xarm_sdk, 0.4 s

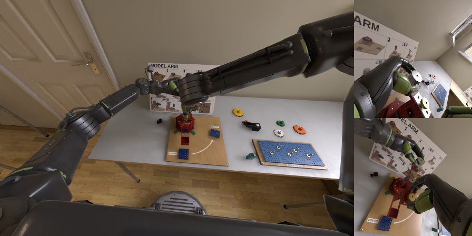R 435 -7 1017, -3 2 -100, 99 -15 -3, 31, tips 16 25 124, 23 71 125, 6 70 125, -10 40 66, -21 39 60. L 595 -5 1020, -33 -91 -24, -94 34 0, 32, tips 15 -22 125, 24 -69 125, 6 -69 126, -10 -43 56, -22 -42 51. Base. Head 5 50. Camera 101 8 1395, 63 5 -77, 8 -100 0
right.set_servo_cartesian([435.0, -7.0, 1016.7, -178.3, -1.1, 81.4])
right.set_gripper_position(275)
right.move_thumb(15.6, 24.7, 123.8)
right.move_index(23.0, 71.4, 125.0)
right.move_middle(6.3, 70.0, 125.1)
right.move_ring(-9.9, 40.5, 66.0)
right.move_little(-21.0, 39.1, 59.7)
left.set_servo_cartesian([594.9, -5.2, 1019.6, -179.8, -76.0, -110.1])
left.set_gripper_position(282)
left.move_thumb(15.4, -22.4, 124.6)
left.move_index(23.7, -69.2, 125.2)
left.move_middle(5.6, -69.1, 125.6)
left.move_ring(-10.1, -43.2, 55.8)
left.move_little(-21.8, -41.9, 51.2)
base.move(0.0, 0.0, 0.0)
head.move(4.8, 50.4)

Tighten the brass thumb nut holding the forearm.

right.set_servo_cartesian([434.2, -8.3, 1018.3, -179.5, -2.0, 125.6])
right.set_gripper_position(264)
right.move_thumb(15.9, 24.8, 123.6)
right.move_index(23.5, 69.3, 125.3)
right.move_middle(6.3, 69.0, 125.1)
right.move_ring(-9.9, 40.5, 65.8)
right.move_little(-21.6, 38.8, 59.8)
left.set_servo_cartesian([594.6, -7.2, 1019.5, -179.7, -76.0, -110.3])
left.set_gripper_position(153)
left.move_thumb(16.2, -43.0, 119.0)
left.move_index(22.8, -60.5, 123.2)
left.move_middle(5.4, -60.9, 123.0)
left.move_ring(-10.2, -43.5, 55.6)
left.move_little(-21.2, -41.1, 52.0)
base.move(-0.1, 0.0, 0.0)
head.move(4.6, 50.4)
